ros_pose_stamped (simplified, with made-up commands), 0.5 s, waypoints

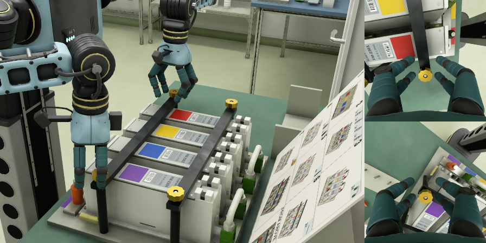R 337 -336 159, -7 -4 -100, -53 85 1, 39, tips 19 -28 131, 19 27 131, -19 28 131, -19 -28 131. L 350 37 159, -2 -8 -100, -99 16 1, 39, tips 19 28 131, 19 -27 131, -19 -27 131, -19 28 131. Base. Camera 710 -896 636, -29 82 -49, 94 35 3
right_pose: {position: {x: 0.3371, y: -0.3363, z: 0.1586}, orientation: {x: 0.276, y: -0.960, z: 0.008, w: 0.040}}
right_gripper: {position: 0.0387}
right_thumb: {thumb_x: 0.0186, thumb_y: -0.0278, thumb_z: 0.1311}
right_index: {index_x: 0.0186, index_y: 0.0271, index_z: 0.1310}
right_middle: {middle_x: -0.0186, middle_y: 0.0280, middle_z: 0.1310}
right_ring: {ring_x: -0.0186, ring_y: -0.0280, ring_z: 0.1310}
left_pose: {position: {x: 0.3504, y: 0.0368, z: 0.1586}, orientation: {x: 0.649, y: -0.760, z: 0.023, w: 0.034}}
left_gripper: {position: 0.0387}
left_thumb: {thumb_x: 0.0187, thumb_y: 0.0276, thumb_z: 0.1309}
left_index: {index_x: 0.0186, index_y: -0.0273, index_z: 0.1309}
left_middle: {middle_x: -0.0186, middle_y: -0.0275, middle_z: 0.1308}
left_ring: {ring_x: -0.0186, ring_y: 0.0275, ring_z: 0.1308}
base: {forward: 0.0000, left: 0.0000, turn_left: 0.000}

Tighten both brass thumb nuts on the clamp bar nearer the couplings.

right_pose: {position: {x: 0.3567, y: -0.3434, z: 0.1582}, orientation: {x: 0.802, y: -0.597, z: 0.033, w: 0.023}}
right_gripper: {position: 0.0389}
right_thumb: {thumb_x: 0.0184, thumb_y: -0.0278, thumb_z: 0.1315}
right_index: {index_x: 0.0186, index_y: 0.0274, index_z: 0.1311}
right_middle: {middle_x: -0.0186, middle_y: 0.0282, middle_z: 0.1308}
right_ring: {ring_x: -0.0186, ring_y: -0.0284, ring_z: 0.1308}
left_pose: {position: {x: 0.3693, y: 0.0469, z: 0.1587}, orientation: {x: 0.976, y: -0.213, z: 0.039, w: 0.011}}
left_gripper: {position: 0.0386}
left_thumb: {thumb_x: 0.0187, thumb_y: 0.0277, thumb_z: 0.1309}
left_index: {index_x: 0.0186, index_y: -0.0278, index_z: 0.1305}
left_middle: {middle_x: -0.0186, middle_y: -0.0282, middle_z: 0.1309}
left_ring: {ring_x: -0.0186, ring_y: 0.0273, ring_z: 0.1308}
